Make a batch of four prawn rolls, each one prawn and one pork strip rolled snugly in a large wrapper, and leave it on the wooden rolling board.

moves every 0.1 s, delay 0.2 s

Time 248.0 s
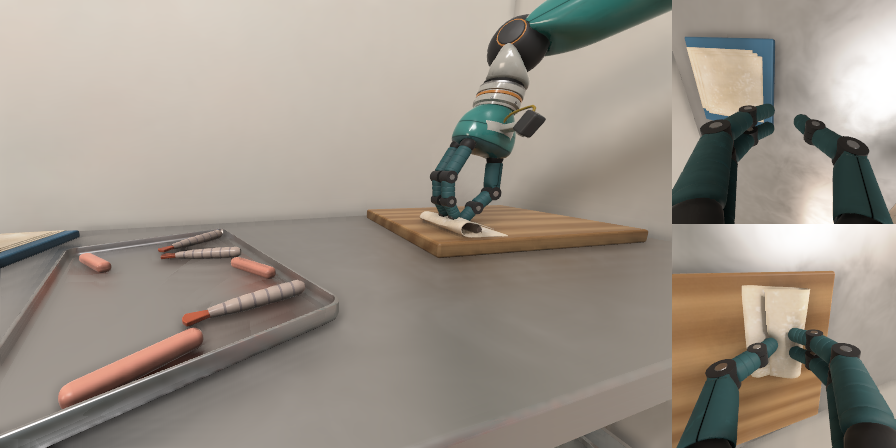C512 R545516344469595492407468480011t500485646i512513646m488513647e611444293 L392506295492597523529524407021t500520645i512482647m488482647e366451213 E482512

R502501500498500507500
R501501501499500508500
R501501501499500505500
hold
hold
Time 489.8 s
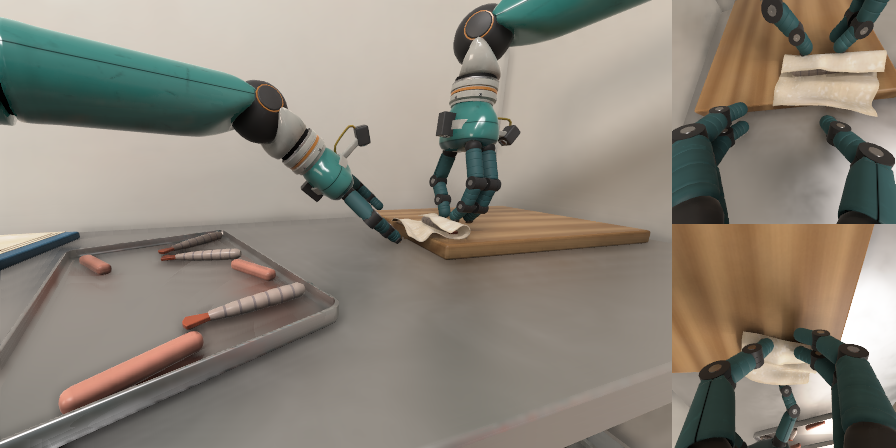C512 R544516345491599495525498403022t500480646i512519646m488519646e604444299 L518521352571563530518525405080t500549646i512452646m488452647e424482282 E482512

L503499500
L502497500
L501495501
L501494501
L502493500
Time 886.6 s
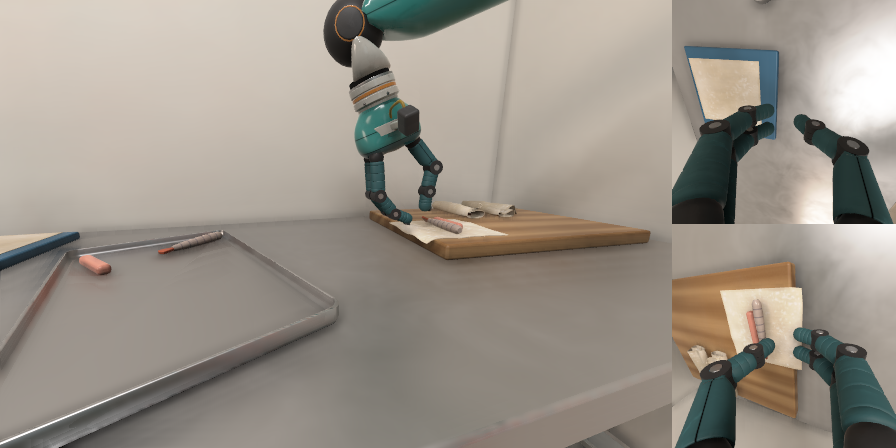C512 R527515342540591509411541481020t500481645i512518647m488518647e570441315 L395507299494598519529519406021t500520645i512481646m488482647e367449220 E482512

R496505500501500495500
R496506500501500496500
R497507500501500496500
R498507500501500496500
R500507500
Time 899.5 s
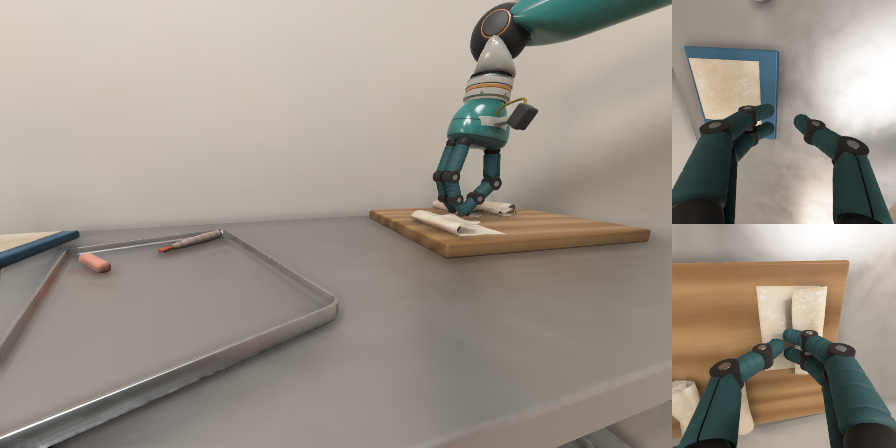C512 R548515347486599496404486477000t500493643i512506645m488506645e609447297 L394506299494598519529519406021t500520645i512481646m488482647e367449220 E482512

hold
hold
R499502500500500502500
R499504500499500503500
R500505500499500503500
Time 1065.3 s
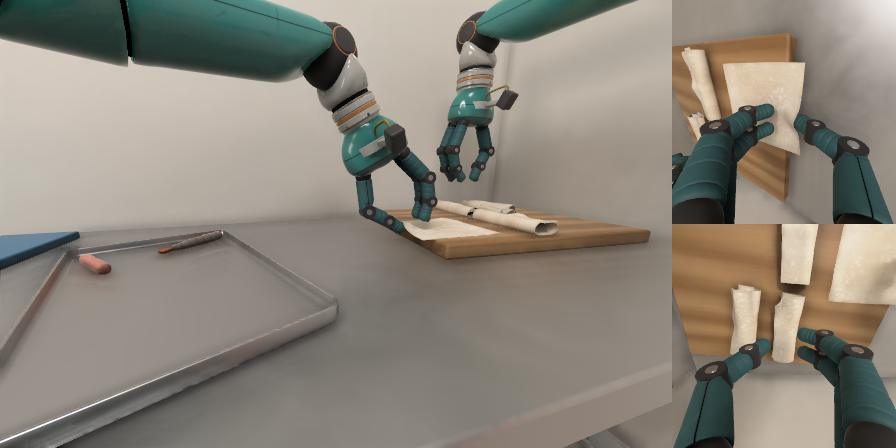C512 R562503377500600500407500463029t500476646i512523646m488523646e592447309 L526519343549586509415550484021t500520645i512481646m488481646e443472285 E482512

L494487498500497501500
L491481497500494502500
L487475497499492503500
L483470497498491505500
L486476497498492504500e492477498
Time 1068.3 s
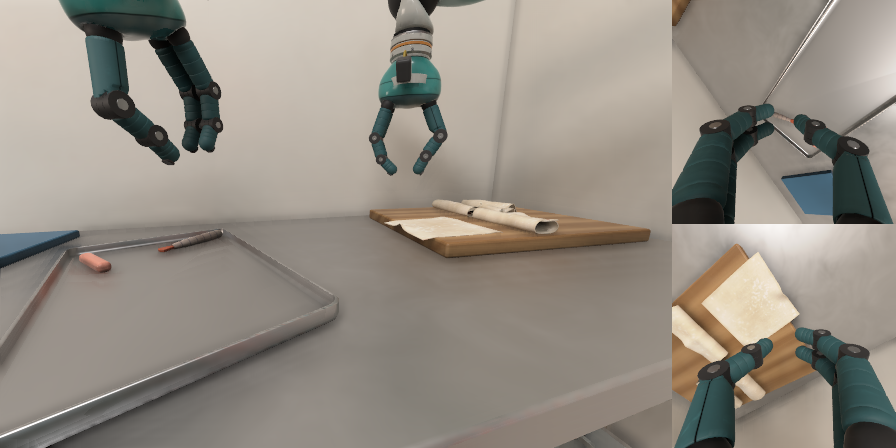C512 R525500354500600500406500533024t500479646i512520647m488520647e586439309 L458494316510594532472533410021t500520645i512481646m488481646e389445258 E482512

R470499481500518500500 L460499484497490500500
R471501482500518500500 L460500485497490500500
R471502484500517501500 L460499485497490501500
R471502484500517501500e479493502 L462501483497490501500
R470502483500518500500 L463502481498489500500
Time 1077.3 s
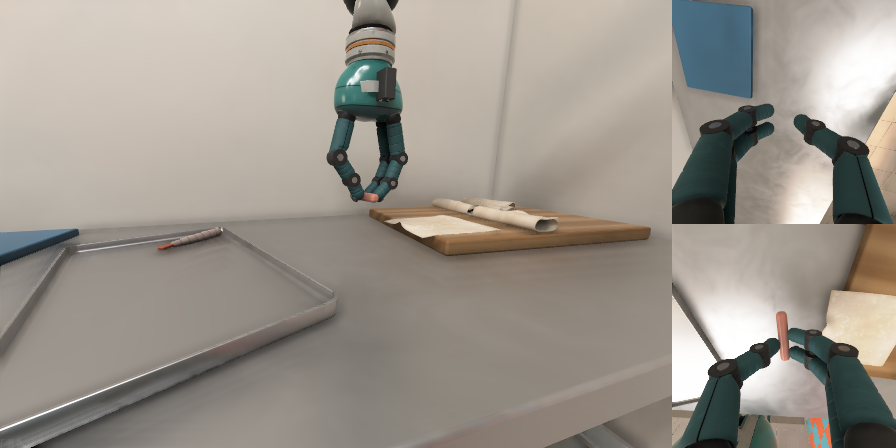C511 R513504341500600500592500539008t500487646i512512647m488513647e579423310 L386490282494598516536517408021t500520645i512481647m488481646e367442202 E482512

R531509508500506499500
R532511508500506500500e526514496
R528511508500505500500
R521509507500503500500
R512506504500502500500
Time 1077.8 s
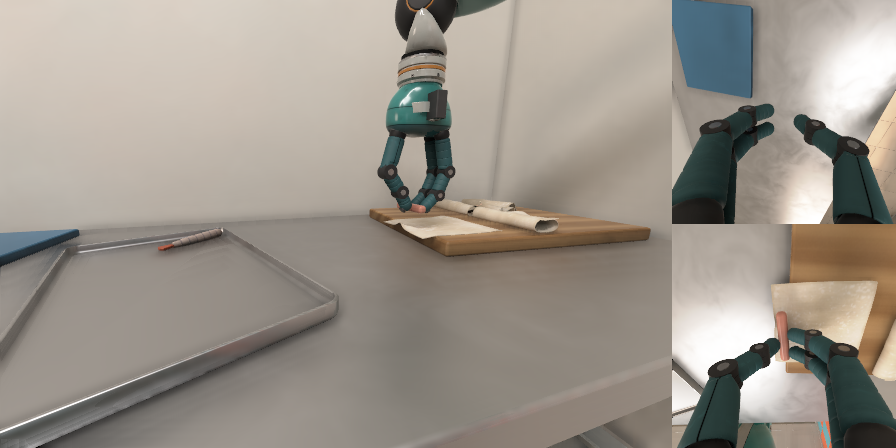C512 R529513341500600500596500529008t500487646i512512647m488513647e590432304 L385494279494598516536517408021t500520645i512481646m488481646e367446198 E482512

R504502502
hold
R500500500
hold
Rt500505498i500494498
hold
R500501500
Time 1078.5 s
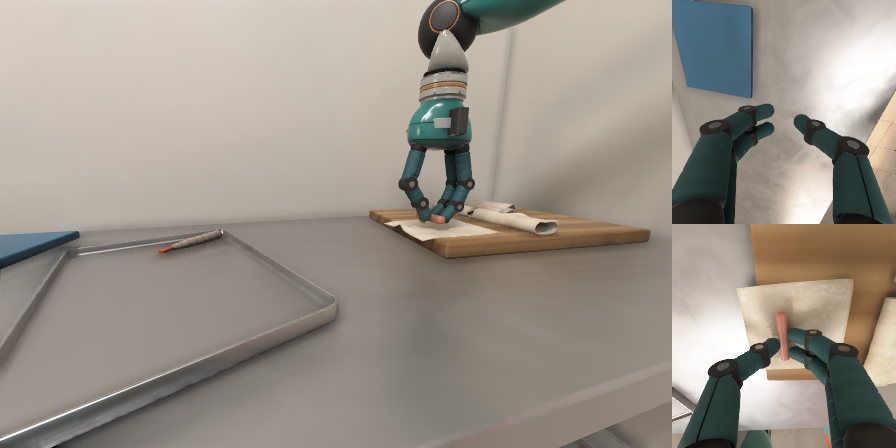C512 R535516343500600500597500525008t500487646i512512647m488513647e594435303 L385495279494598516536517408021t500520645i512481646m488481646e367446198 E482512

R500503499
R500504499
R500504500
R500503500
hold
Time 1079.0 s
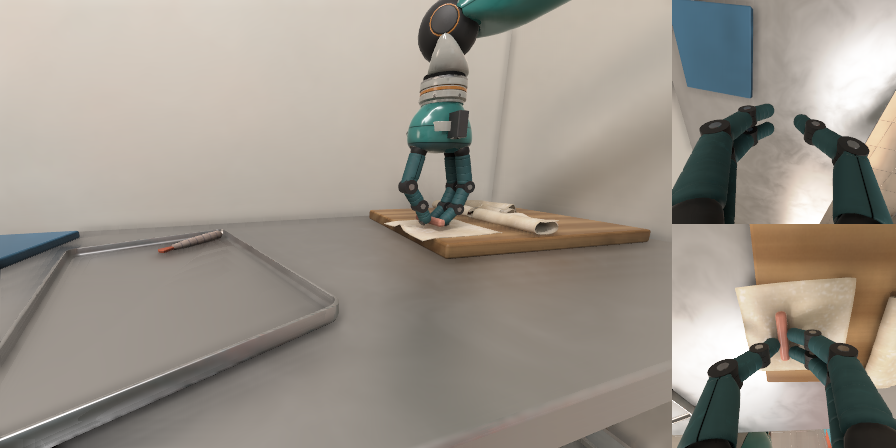C512 R535518343500600500597501525008t500487646i512511647m488513647e594436303 L385495279494598516536517408021t500520645i512481647m488481646e367446198 E482512

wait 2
R500500500t500503499i500498499m500498499
Rt500501500i500499500m500499500
Rt500498500i500502500m500502500
Rt500497500i500503500m500503500
Rt500496500i500504500m500504500
Rt500494500i500506500m500506500
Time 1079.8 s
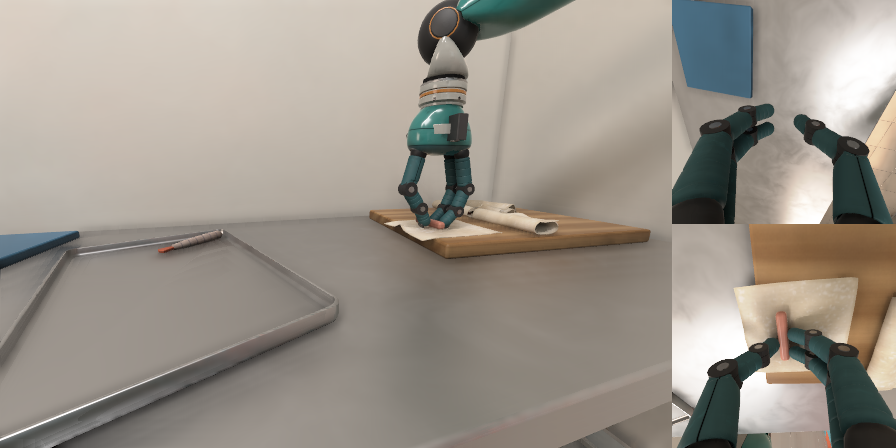C512 R535518343500600500597501525010t500486646i512513647m488514647e594436303 L385495279494598516536517408021t500520645i512481646m488481646e367446198 E482512

Rm500504500
hold
hold
Rt500500499
hold
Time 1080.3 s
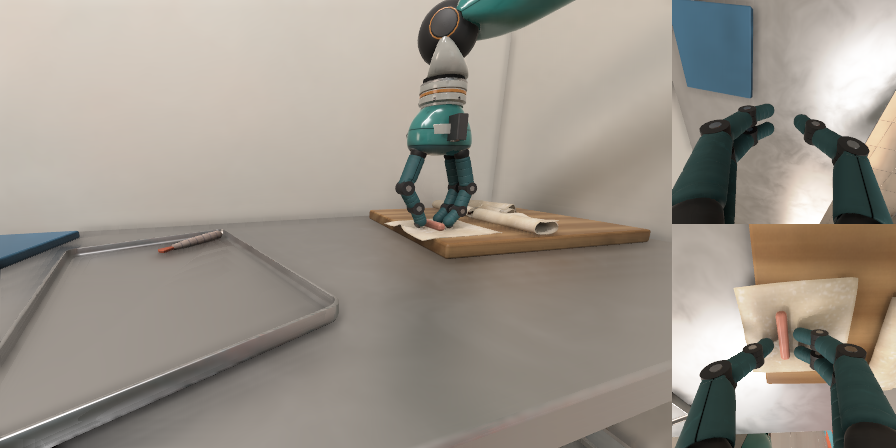C512 R535518343500600500597501525022t500479646i512519647m488519647e594436303 L385495279494598516536517408021t500520645i512481646m488481646e367446198 E482512

R501499500
R501497501
R500494501
R499491500500498500500
R497488500500496500500
R497489500500496500500
hold
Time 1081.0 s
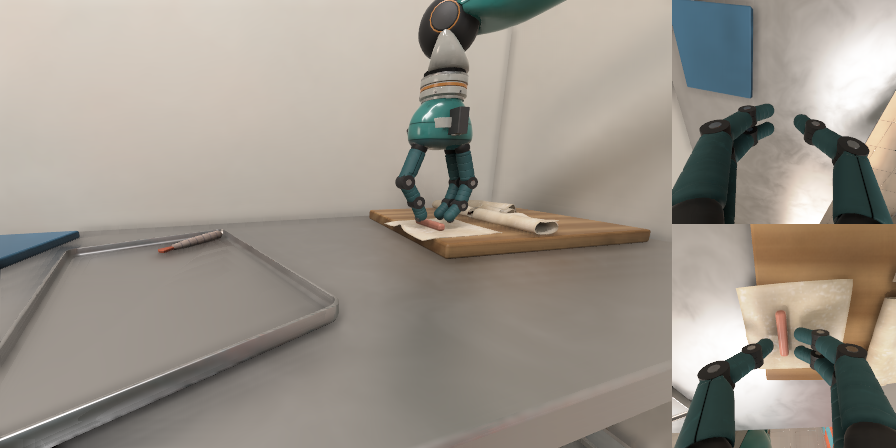C512 R535515343500600500596500527022t500480645i512519647m488519647e594435303 L385495279494598516536517408021t500520645i512481647m488481646e367446198 E482512

R500499500
hold
hold
R496497500500496500500t500498500i500502499m500502499
R492494500500492500500
R486491499500488500500m500502500
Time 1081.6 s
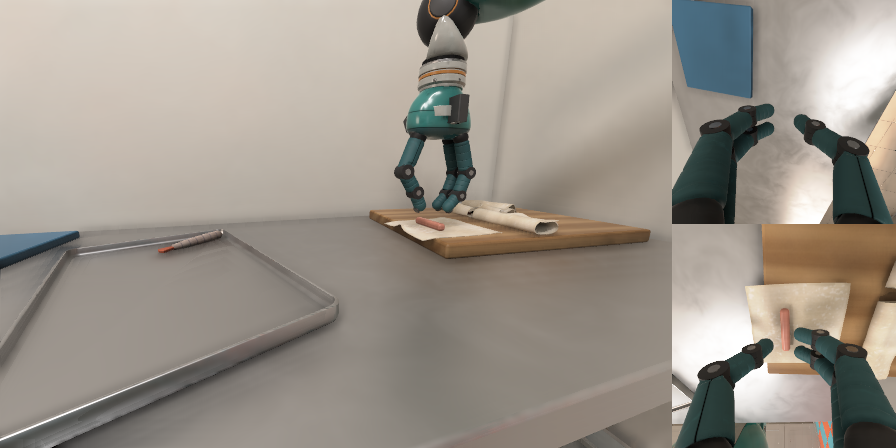C512 R534512343500600500595501531022t500480645i512519647m488519647e594434302 L385495279494598516536517408021t500520645i512481646m488481646e367446198 E482512

R482489498500484500500i500501500
R480491498500482500500
R479495498500482500500e483495506
R478497498500482500500
R477496497500482500500
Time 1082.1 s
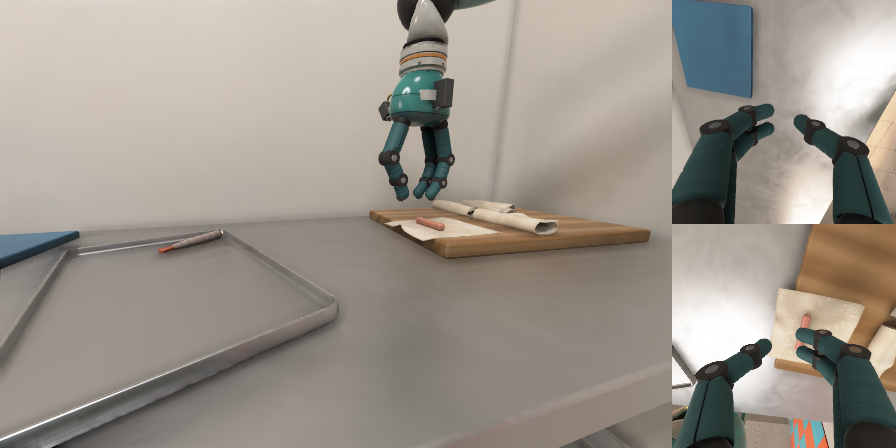C512 R525508342500600500583500556026t500478645i512521646m488521647e587432305 L385495279494598516536517408021t500520645i512481646m488481646e367446198 E482512

R477497497500482500500
R477498498500483500500
R476498498500483500500
R476498498500482501500
R477498498500482501500e481499504
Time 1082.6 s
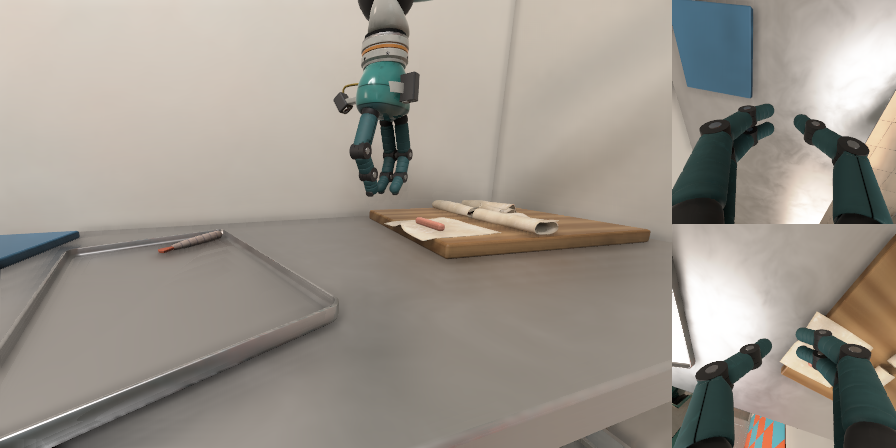C512 R512506341500600500559500580026t500478645i512521646m488521647e577432309 L385495279494598516536517408021t500520645i512481646m488481646e367446198 E482512

R478498498501482500500
R477498497501483500500
R476498497500483500500
R477500498500482500500
R478500499500482500500
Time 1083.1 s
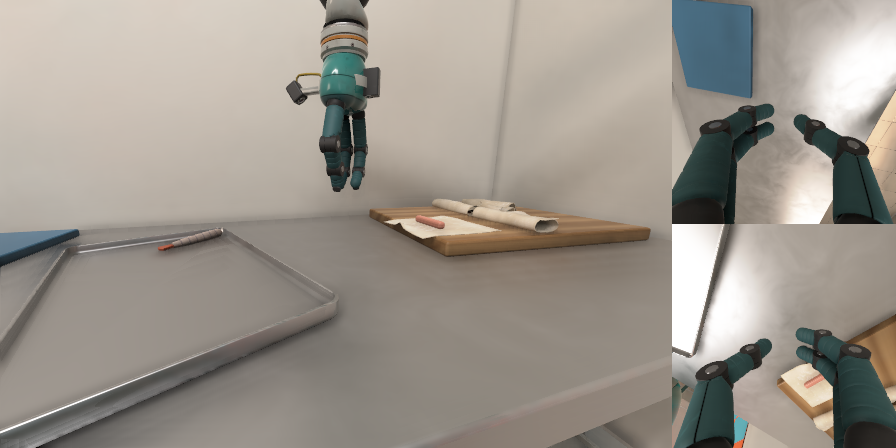C512 R499504339500600500529500596026t500478645i512521646m488521647e566432312 L385494279494598516536517408021t500520645i512481646m488481646e367446199 E482512

R478500499500482500500
R476500498500483501500
R476500498500483501500e479502502
R477500498500482500500
R477501498500482500500
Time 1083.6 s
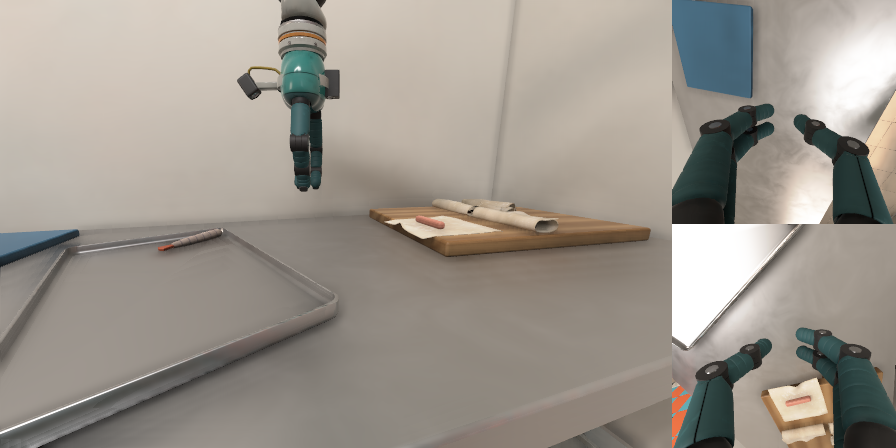C512 R486504338500600500495500600026t500478645i512521646m488521647e555434314 L385494279494598516536517408021t500520645i512481646m488481646e367446199 E482512

R477503497500482500500
R476502497500483500500
R476502497500483500500
R477503498501482500500
R478504498501482501500e480505498
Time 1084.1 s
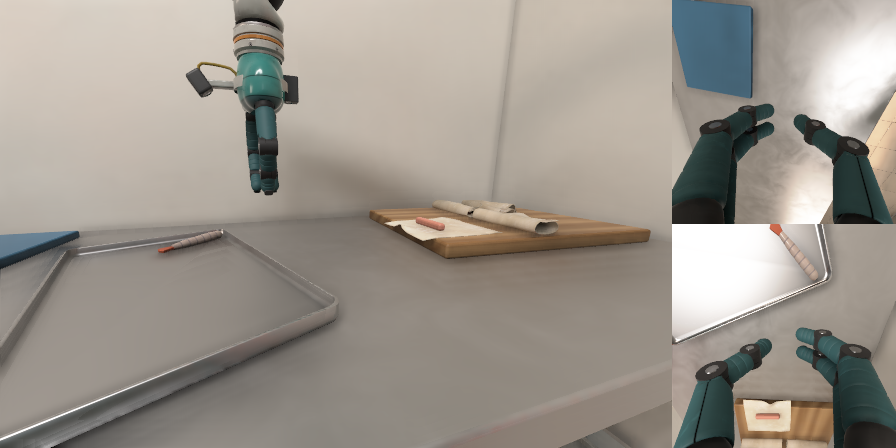C512 R473506337500600499461501592026t500478645i512521646m488521647e542439314 L385495279494598516536517408021t500520645i512481646m488481646e367446198 E482512

R478505498500482501500
R479505498500482500500
R479506498500483500500
R480507498500483500500
R482511498500483500500
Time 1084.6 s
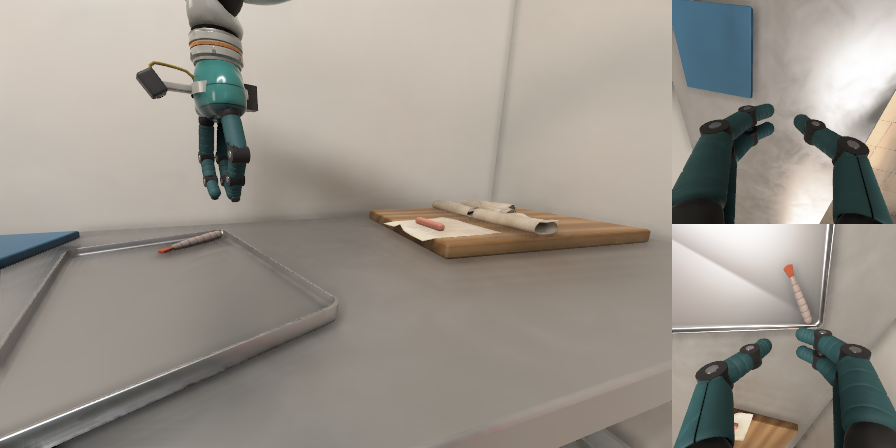C512 R462508336500600500434500575026t500478645i512521646m488521647e533442313 L385495279494598516536517408021t500520645i512481646m488481646e367446198 E482512

R486516499501485500500
R490516500501489501500
R493512501500493501500
R497507500500496500500
R499502500
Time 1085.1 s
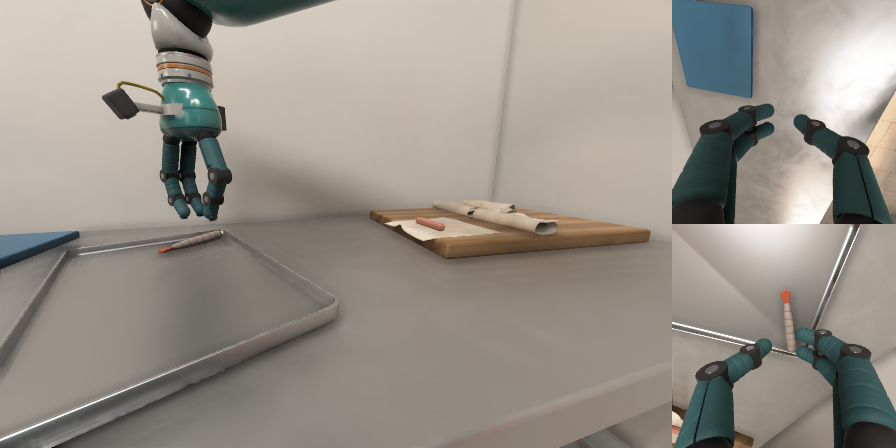C512 R454514335500600500416500554026t500478645i512521646m488521647e524449312 L385495279494598516536517408021t500520645i512481646m488481646e367446198 E482512

hold
hold
R500501500
R499503500
R499505500500499500500e498499499
R500507500
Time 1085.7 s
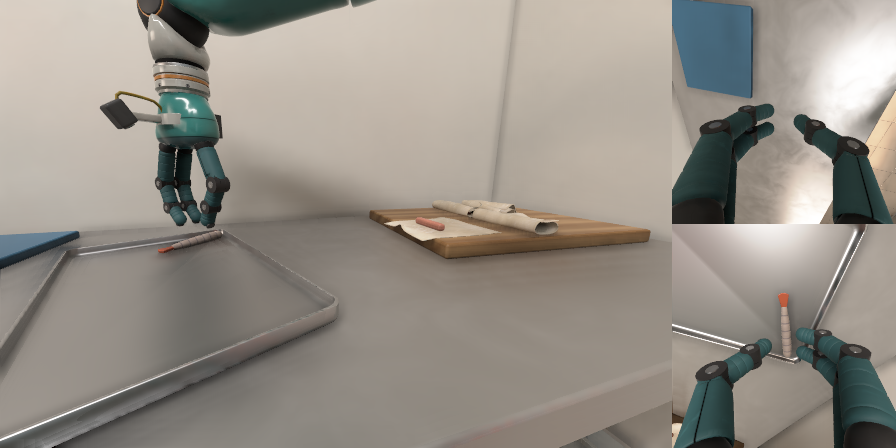C512 R453516335500600500414500551026t500478645i512521646m488521647e523451312 L385495279494598516536517408021t500520645i512481646m488481646e367446198 E482512

R500506500500499500500
R500506500
R499507500
R499507500
R500506500
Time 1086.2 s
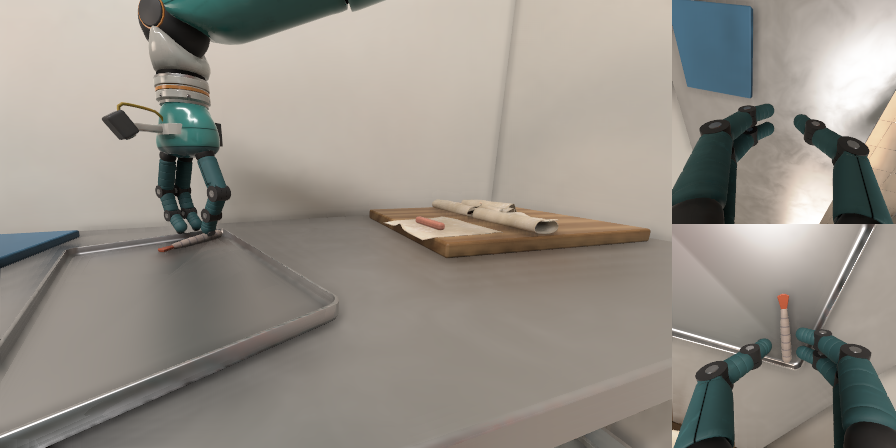C512 R452519336500600500413500550026t500478645i512521646m488521647e523451312 L385495279494598516536517408021t500520645i512481646m488481646e367446198 E482512

R500505501
hold
R500501500
hold
hold
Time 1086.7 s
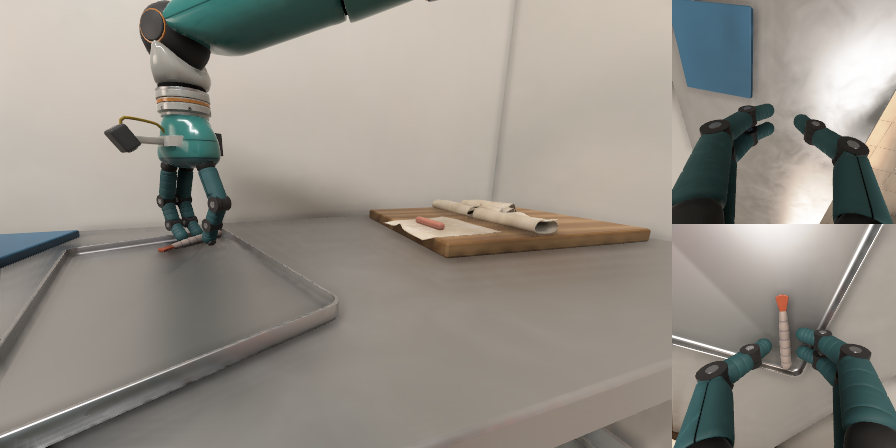C512 R452522336500600500413500549026t500478645i512521646m488521647e522453312 L385495279494598516536517408021t500520645i512481646m488481646e367446198 E482512

Rt500503500i500496500m500495500
Rt500504500
R499500500t500504500i500495500m500494500
Rt500504500i500495500m500494500
Rt500504500i500495500m500494500
Rt500504500i500495500m500494499
Rt500504500i500495500m500494499
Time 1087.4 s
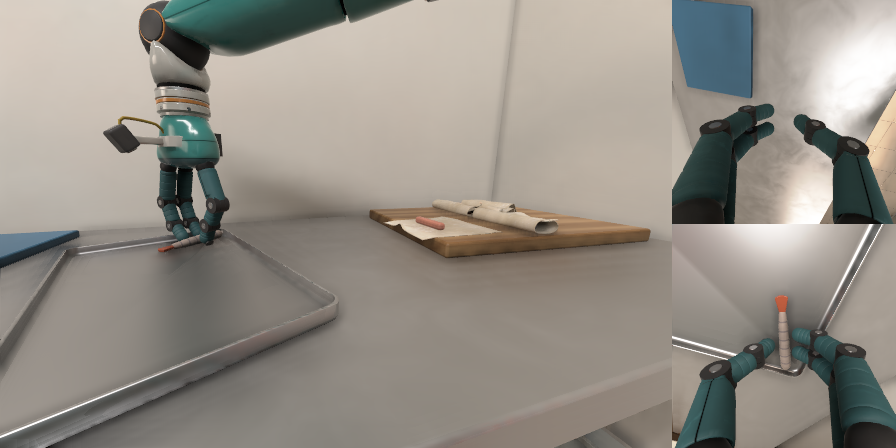C512 R452522336500600500413500550015t500483645i512515646m488515647e522453312 L385495279494598516536517408021t500520645i512481646m488481646e367446199 E482512

Rt500504500i500495500m500495500
Rt500499500i500498500m500501500
R500500501t500503499i500498499m500498499
R499500501t500505498i500497498m500497498
Ri500498499
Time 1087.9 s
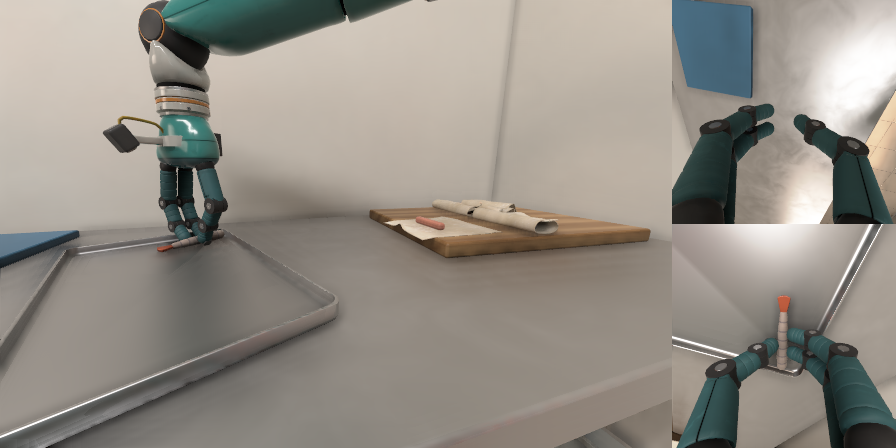C512 R452522336500600500413500550008t500485646i512511647m488510647e522453312 L385495279494598516536517408021t500520645i512481646m488481646e367446199 E482512

R499500500i500497499m500496499
Rt500505498
hold
hold
hold
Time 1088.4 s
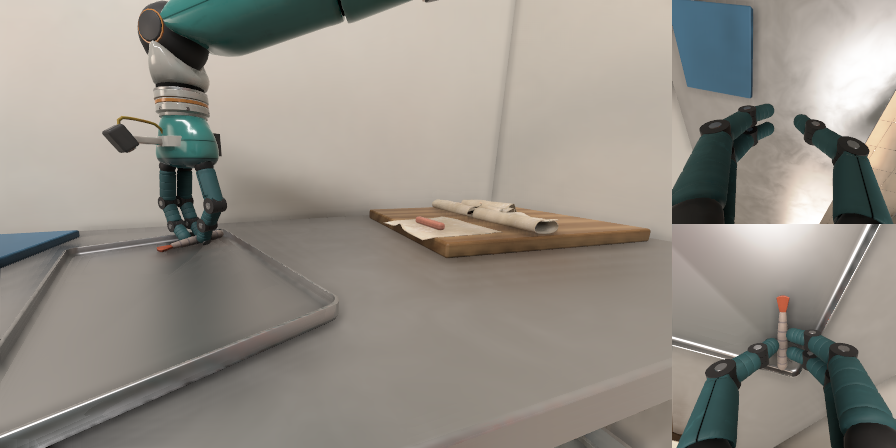C512 R452522336500600500413500549007t500486645i512511646m488510646e522453312 L385495279494598516536517408021t500520645i512481646m488481646e367446199 E482512

hold
R499499500
R499498499
R500496499
R501495499
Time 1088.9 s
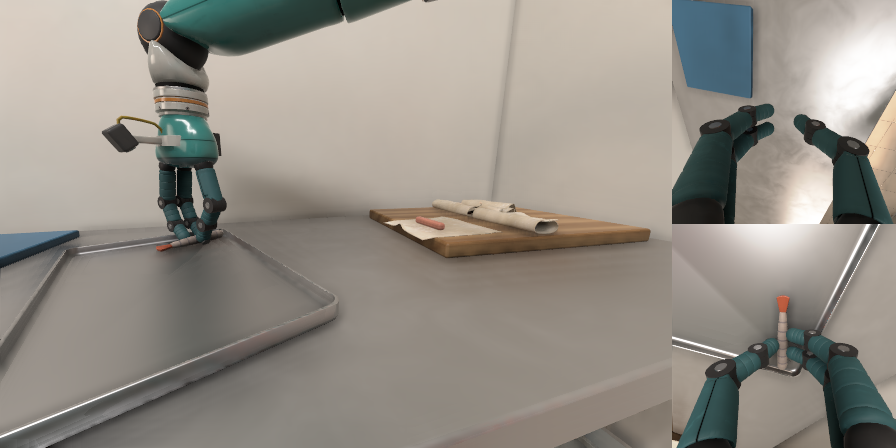C512 R451522336500600500413500549006t500486645i512510646m488509647e521453312 L385495279494598516536517408021t500520645i512481646m488481646e367446199 E482512

R501494499
R501494499
R501494499
R501495499500499500500
R501496499
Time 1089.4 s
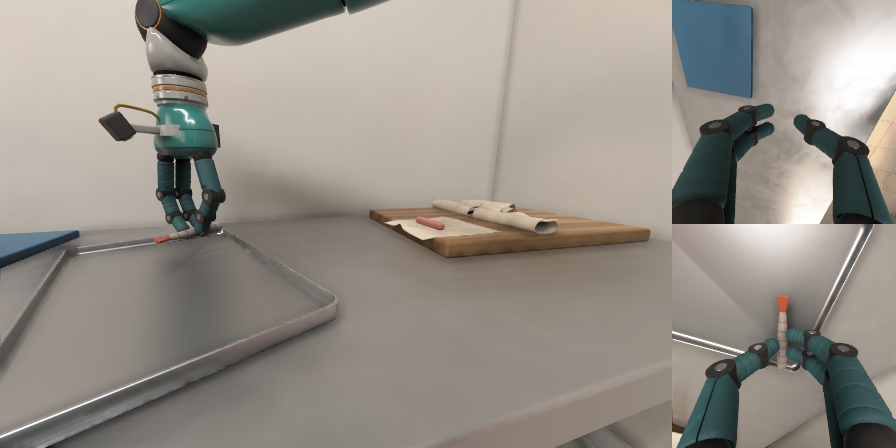C512 R452519335500600500413500550006t500486645i512510646m488509647e522451312 L385495279494598516536517408021t500520645i512481646m488481646e367446198 E482512

R501496499500499500500
R500496499
R500496499
hold
hold
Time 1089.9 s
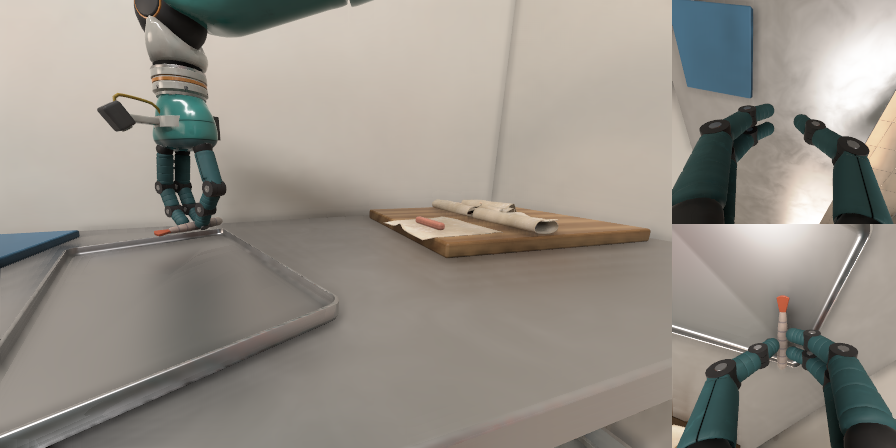C512 R452517335500600500412500548006t500486645i512510646m488509647e523450312 L385495279494598516536517408021t500520645i512481646m488481646e367446198 E482512

hold
R504497500500498500500
R509494500500496501500
R514491501501494502500
R518491501501493502500e524489505
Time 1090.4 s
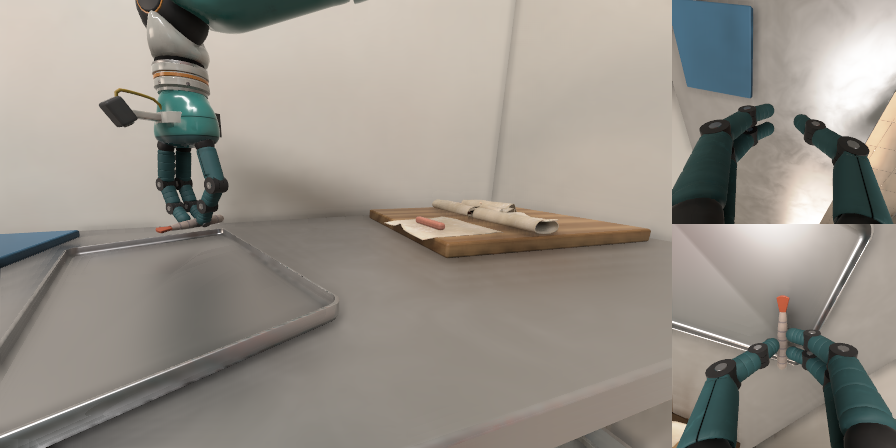C512 R454515335499600500411499546006t500486645i512510646m488509647e526449313 L385495279494598516536517408021t500520645i512481646m488481646e367446198 E482512

R521492502501492502500
R523494502501493503500
R523494502501493503500
R525497501500493502500
R524498502500493503500
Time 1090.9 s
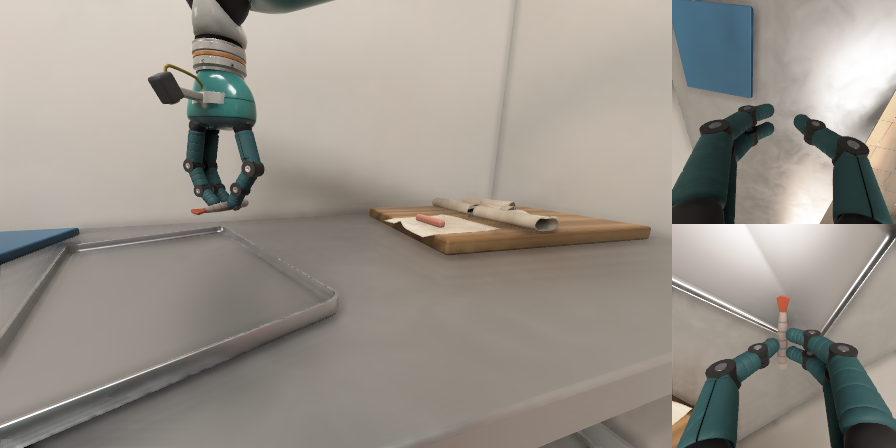C511 R466506340494600502406493532006t500486645i512510646m488509647e541439320 L386490283494598516536517408021t500520645i512481647m488481646e367442202 E482512

R524498503500494503500e529496502
R524498503501494503500
R524497502501494503500
R525499502500494502500
R523498504500494503500
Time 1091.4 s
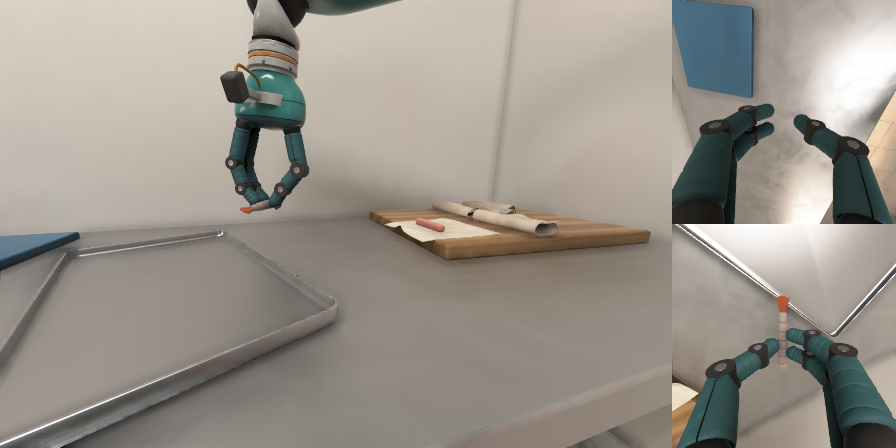C512 R478510337488599503403488522006t500486645i512510646m488509647e555443317 L385495279494598516536517408021t500520645i512481646m488481646e367446198 E482512

R524500504500494503500
R524500504500494503500
R524500503500495503500e527500494
R524500503500495503500
R523499502500494503500
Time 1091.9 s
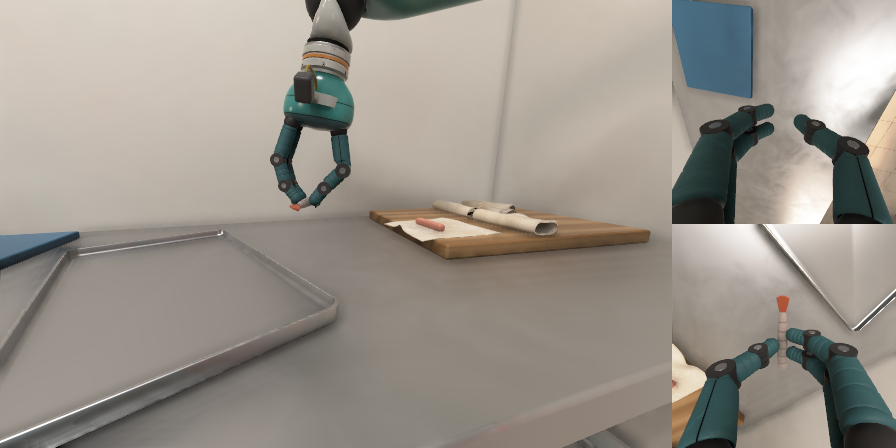C512 R491510339482598502402482511006t500486645i512510646m488509646e571445316 L385495279494598516536517408021t500520645i512481646m488481646e367446198 E482512

R522499502500494503500
R522501502500494502500
R522500503500494502500
R523500503500495503500
R525500504500495503500
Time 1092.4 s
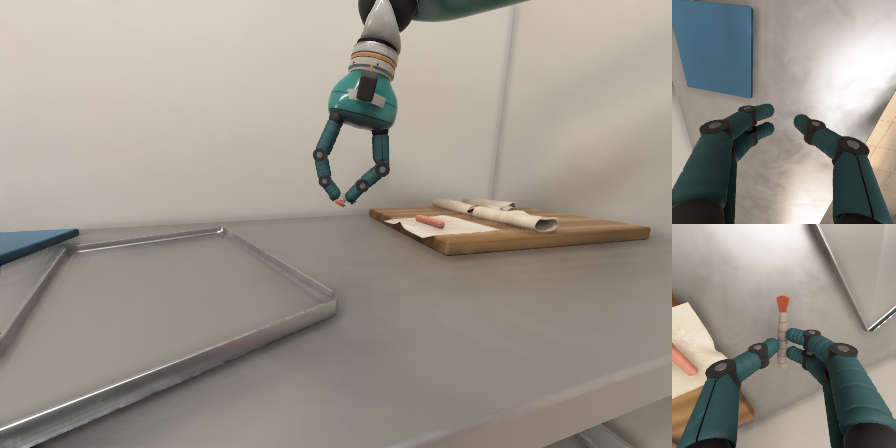C511 R505504344476597499403476498006t500486645i512510646m488509646e587442315 L386490282494598516536517408021t500520645i512481646m488481646e367442202 E482512

R525501504500495503500e521501489
R524502503499494502500
R523501502500494502500
R523502503500495503500
R523502504499495503500
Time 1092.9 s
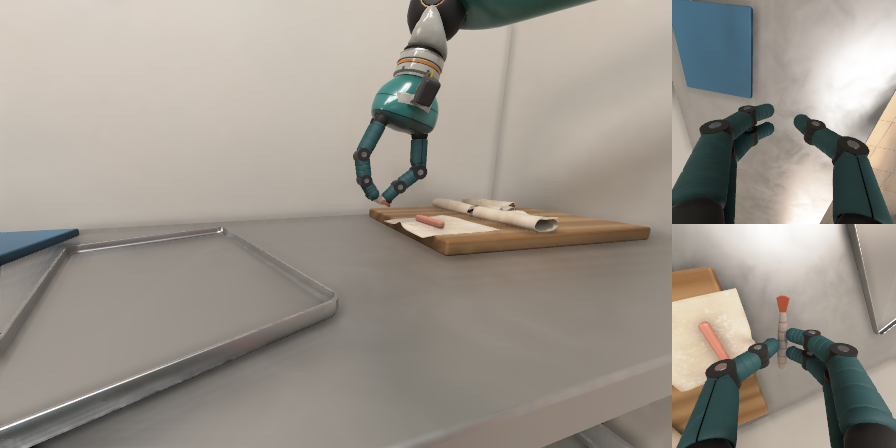C511 R518505346471596496405471488006t500486645i512510646m488509646e599443310 L386490282494598516536517408021t500520645i512481646m488481646e367442202 E482512

R523503504499495502500
R523504503500495502500
R523504502500495502500
R522505502499495502500
R521506502499496502500
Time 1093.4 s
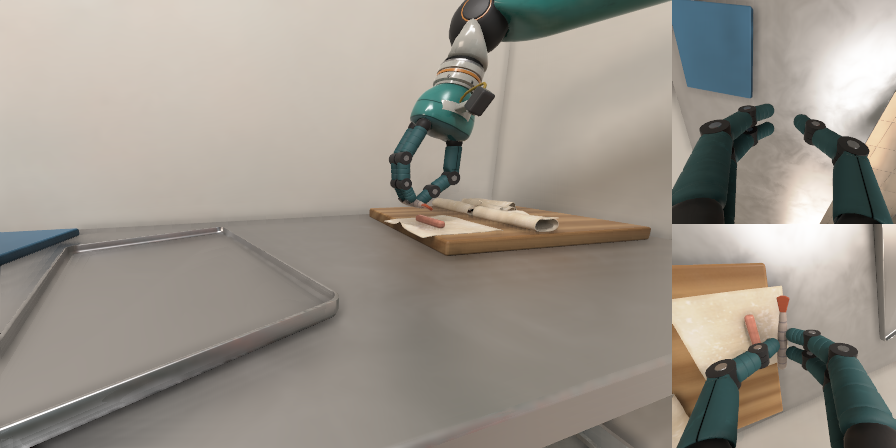C511 R530507347467594493408467480006t500486645i512510646m488509646e606445305 L386490282494598516536517408021t500520645i512481646m488481646e367442202 E482512

R516507502500497501500e507499494
R511507502500498501500
R506505501
hold
Rm500496498
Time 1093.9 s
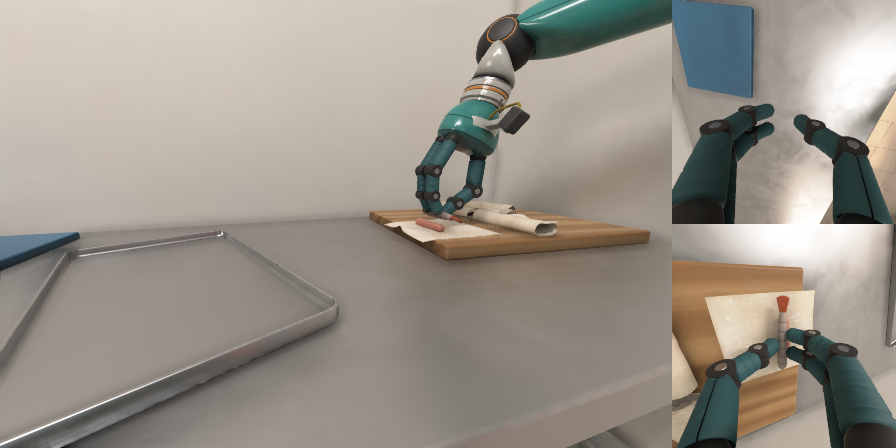C512 R538515344465593490410464475006t500486645i512510646m488509646e611452297 L385495279494598516536517408021t500520645i512481647m488481646e367446198 E482512

hold
hold
R501500502500499500500
R501500503500498501500
R500501503499497502500
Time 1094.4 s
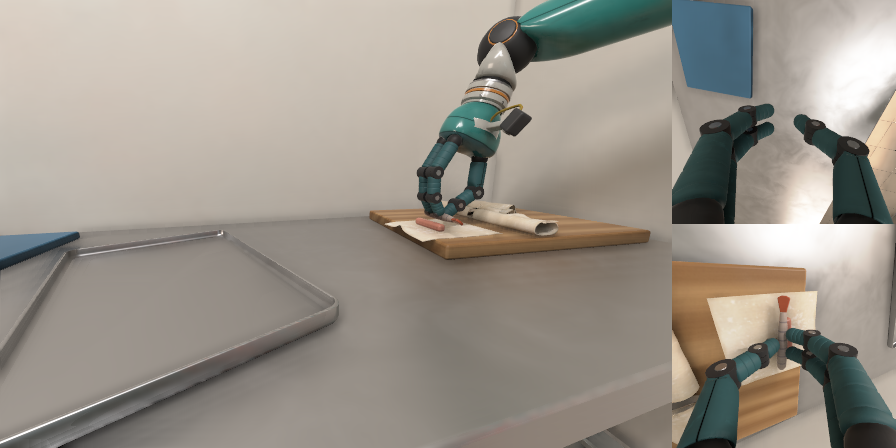C512 R539515344465593490410464475006t500486645i512510646m488509646e611452297 L385495279494598516536517408021t500520645i512481646m488481646e367446198 E482512

R499502504499496502500
R498503504
R498503503500497501500
R499503502
R500503502500499501500
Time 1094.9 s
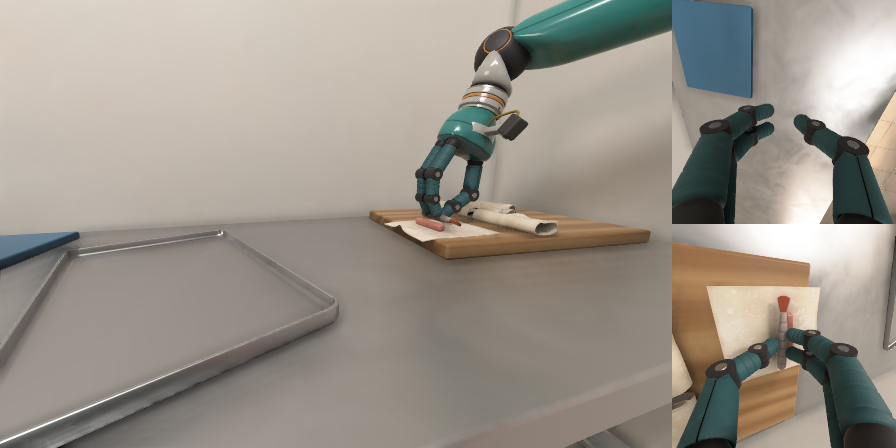C512 R538516346463592487413461471006t500486645i512510646m488509646e609452298 L385495279494598516536517408021t500520645i512481646m488481646e367446198 E482512

R500503501500499501500
hold
hold
hold
hold
Rt500502500i500499500m500498500
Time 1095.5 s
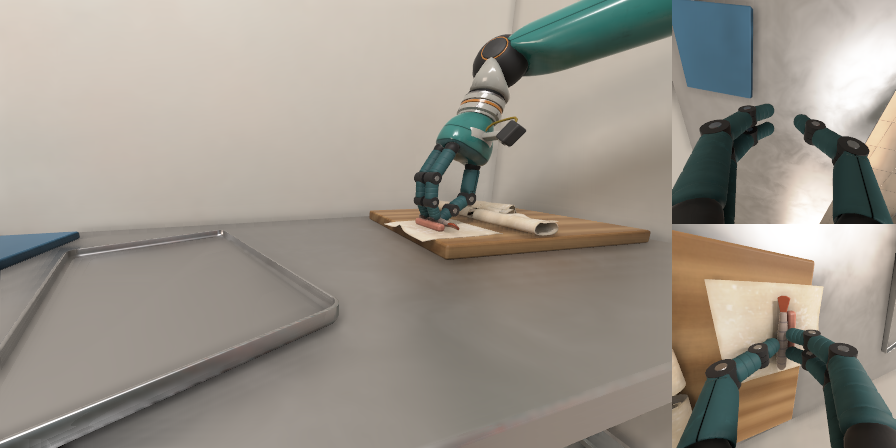C512 R538517346462592486414460468006t500486645i512510646m488509646e609453299 L385495279494598516536517408021t500520645i512481646m488481646e367446198 E482512

R500501500t500501500i500499500m500499500
Rt500498500i500502500m500502500
Rt500497500i500503500m500503500
Rt500496500i500504500m500504500
Rt500497500i500504500m500504500
Rt500498500i500504500m500505500
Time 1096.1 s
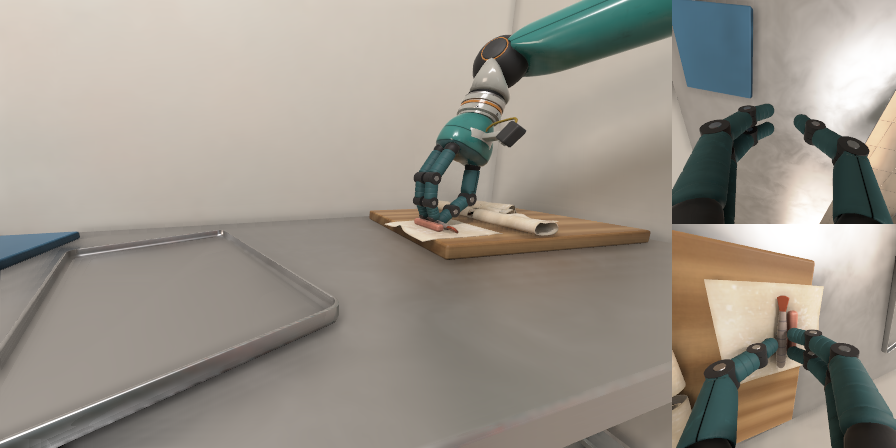C512 R538518346462592487414460468011t500484645i512513647m488512646e609453299 L385495279494598516536517408021t500520645i512481646m488481646e367446198 E482512

Rt500498500i500503500
Rt500497500m500503500
Rt500497501
Rt500497501i500501500
Rt500497501
hold
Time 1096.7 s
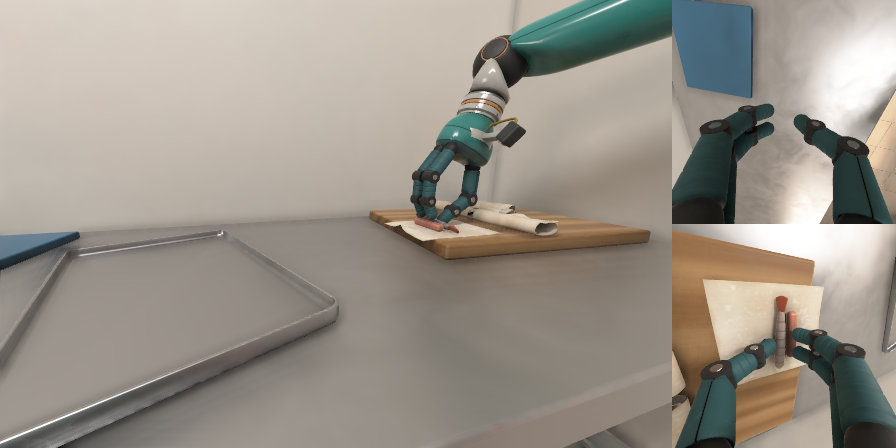C512 R538517346462592487414460468018t500482645i512517647m488517646e609453299 L385495279494598516536517408021t500520645i512481646m488481646e367446198 E482512

Rt500496501
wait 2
R501499500500500499500t500496502
R501498500500501498500
R500496500501501497500
R499494499502502495500
R497494499502502494500t500501499
R497495499502502492500t500503499
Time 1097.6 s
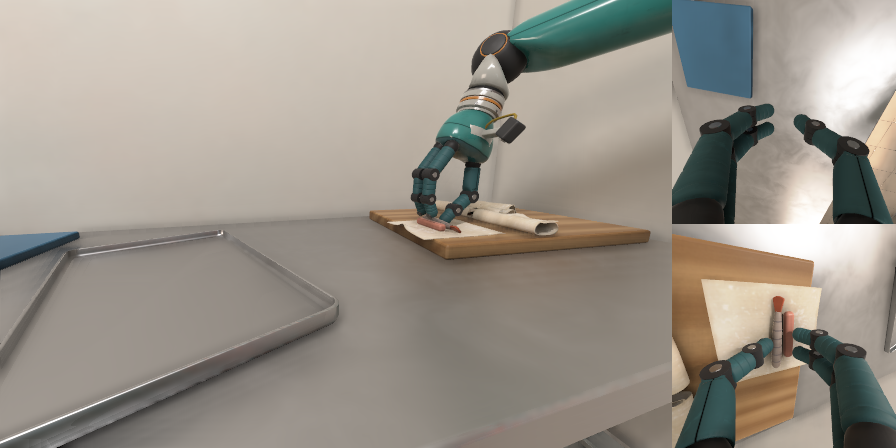C512 R538516346466593488412464469021t500479647i512517647m488517646e608452299 L385495279494598516536517408021t500520645i512481647m488481646e367446198 E482512

R497496498503502491500
R496496498503501492500
R497497498502501493500
R497498499502501495500
R498499499501500497500
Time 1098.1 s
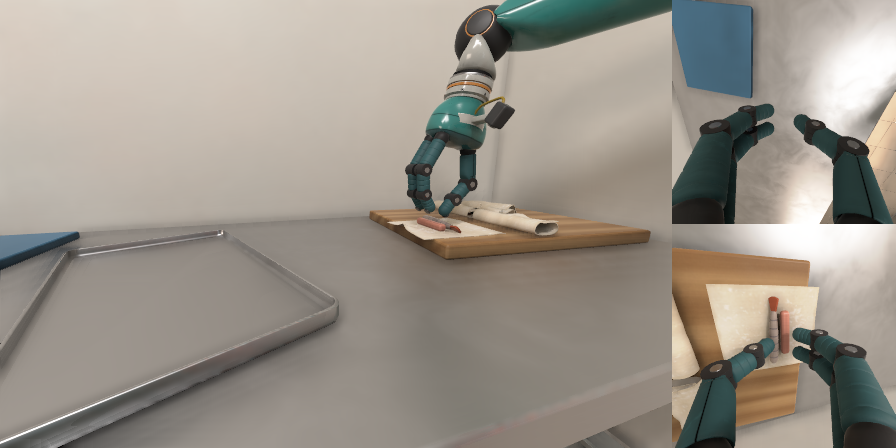C512 R537514346480598494407479471019t500481646i512517647m488517646e605450301 L385495279494598516536517408021t500520645i512481646m488481646e367446198 E482512

hold
hold
R498500500501501498500
R496499499502501494500
R494498499503501491500e487493507
